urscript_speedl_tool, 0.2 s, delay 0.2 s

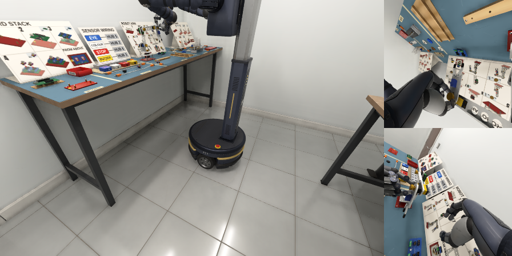R -288 24 1710, -23 97 -11, -87 -26 -43, 34, tips 15 23 124, 23 71 125, 6 71 125, -10 40 66, -21 39 60. L -274 47 1548, -88 0 48, -40 -53 -75, 6, tips 17 -31 124, 15 -61 125, 6 -44 66, -9 -40 58, -21 -40 53. Base. Camera 1127, 1 55 83, 100 -2 0

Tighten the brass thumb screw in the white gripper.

speedl(in_tool([0.000, 0.000, 0.000, 0.00, 0.00, 0.00]), a=5) # right
rq_move(166) # right
set_thumb([0.000, 0.000, 0.000]) # right
set_index([0.000, 0.000, 0.000]) # right
set_middle([0.000, 0.000, 0.000]) # right
set_ring([0.000, 0.000, 0.000]) # right
set_little([0.000, 0.000, 0.000]) # right
speedl(in_tool([-0.002, -0.003, -0.002, 0.01, 0.00, -1.94]), a=5) # left
rq_move(223) # left
set_thumb([0.000, 0.006, -0.004]) # left
set_index([0.001, -0.006, -0.004]) # left
set_middle([0.000, 0.000, 0.000]) # left
set_ring([0.000, 0.000, 0.000]) # left
set_little([0.000, 0.000, 0.000]) # left
set_base([0.000, 0.000, 0.00])
